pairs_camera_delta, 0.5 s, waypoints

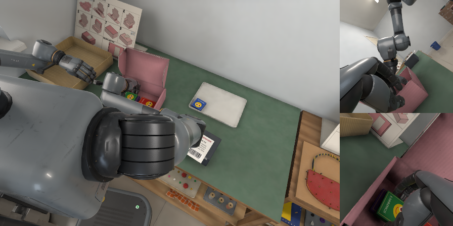R -205 -88 967, -7 58 81, 35 -75 56, 53, tips 16 9 124, 26 78 125, 6 78 124, -15 78 120. L -370 -149 894, 54 56 63, -74 -4 67, 10, tips 17 -34 124, 25 -60 124, 6 -60 124, -14 -60 121. Base. Camera 773, 7 -58 -81

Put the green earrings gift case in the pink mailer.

R: position x=+1 y=+2 z=+1 rotation rx=-0.2 ry=+0.0 rz=+0.1 grip=+15 thumb thumb_x=+1 thumb_y=-3 thumb_z=+0 index index_x=+1 index_y=+12 index_z=-1 middle middle_x=+0 middle_y=+10 middle_z=+0 ring ring_x=-1 ring_y=+8 ring_z=+0 | L: position x=+0 y=+0 z=+0 grip=+1 thumb thumb_x=+0 thumb_y=+0 thumb_z=+0 index index_x=+0 index_y=+0 index_z=+0 middle middle_x=+0 middle_y=+1 middle_z=-1 ring ring_x=+0 ring_y=+0 ring_z=+0 | base forward=+0 left=+0 turn_left=+0.0
